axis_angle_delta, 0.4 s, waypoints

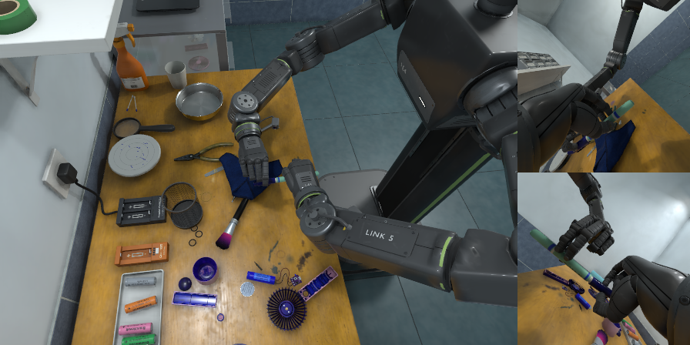R 503 171 118, -8 70 -71, -5 71 70, 5, tips 14 26 91, 15 49 91, 5 37 53, -9 36 47, -18 35 43. L 422 160 131, 4 -50 -86, -7 86 -50, 6, tips 13 -28 104, 21 -46 105, 5 -47 105, -9 -36 47, -18 -35 43. Camera 560 514 721, -7 -53 -84, -99 11 1

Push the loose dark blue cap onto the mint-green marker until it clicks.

right position: -0.5 0.0 0.0; rotation: -0.01 -0.72 0.69 0.4; gripper: 0.0; thumb: 0.2 1.4 -0.9; index: 0.2 -1.0 -0.5; middle: 0.0 0.0 0.0; ring: 0.0 0.0 0.0; little: 0.0 0.0 0.0
left position: 0.0 0.0 0.0; gripper: 0.0; thumb: 0.2 -2.3 -0.9; index: -0.3 1.1 -0.5; middle: -0.1 1.1 -0.5; ring: 0.0 0.0 0.0; little: 0.0 0.0 0.0
